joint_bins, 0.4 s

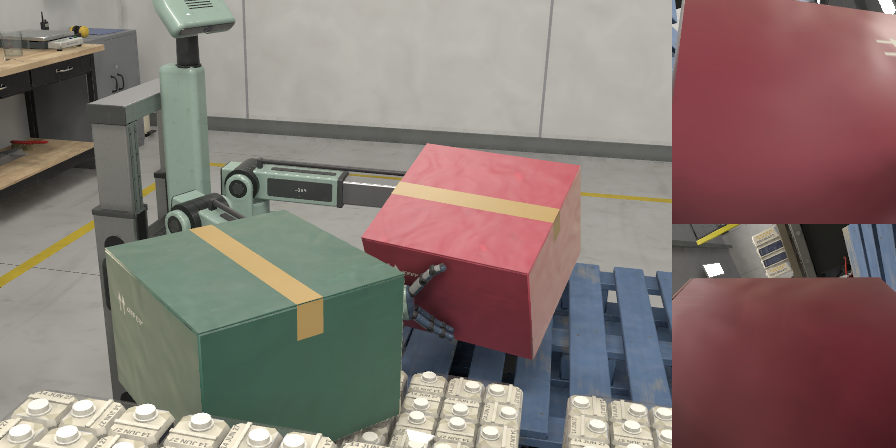R joints 23 78 70 124 -32 73, 736 -347 846, 99 5 12, 9 32 -94, 126, tips 0 -101 127, 12 102 129, -12 103 128. L joints 2 89 256 94 -60 69, 861 -7 914, 54 -84 5, -27 -12 95, 126, tips 0 102 125, 12 -101 130, -12 -101 130. Torso joints 410. Camera 909 -1979 1627, -25 91 -35, 97 26 0

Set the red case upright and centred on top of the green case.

128 128 128 128 128 128 255 128 126 126 128 128 128 128 128 128 128 128 128 128 128 128 255 128 128 128 128 128 128 128 126 127 159
